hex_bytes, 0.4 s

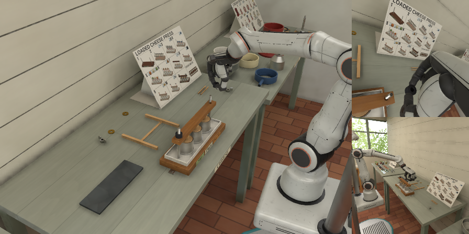R 171 733 1305, 0 100 2, -37 -2 93, 9, tips 25 44 154, 25 86 156, 9 64 89, -15 61 80, -31 59 73. Camera 1772, 0 56 83, 100 0 0

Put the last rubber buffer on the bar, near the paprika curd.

96B72A86A7F280C82DFFF800800800800800800800800800800800800800800800
